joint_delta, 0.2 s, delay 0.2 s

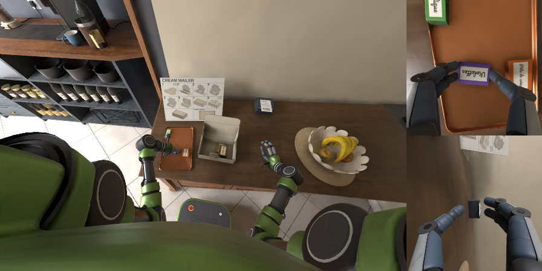R joints 30 -12 104 37 -68 -62, 534 -281 90, 90 41 -12, 11 5 99, 36, tips 0 -27 145, 12 26 147, -12 26 147. L joints 25 -12 112 44 -99 65, 431 275 26, 34 0 -94, -2 -100 -1, 52, tips 0 35 145, 12 -35 146, -12 -35 147. Torso joints 679. Base. Camera 99 12 839, 50 9 -86, 18 -98 0

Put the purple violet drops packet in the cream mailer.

R500500500500500500501t500500500i500500500m500500500 L500499532504478523485t500484496i500514497m500514497 B500500500
